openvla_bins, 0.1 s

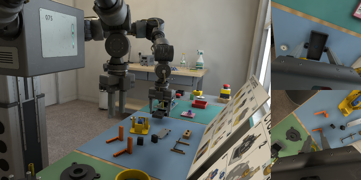R -60 67 642, -4 97 23, 71 -13 69, 30. L 119 111 954, -3 97 23, 92 12 -37, 75. Base. Camera 361, 4 -97 -23

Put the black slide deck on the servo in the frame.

128 128 128 128 128 128 70 125 120 122 128 126 127 153 128 128 128
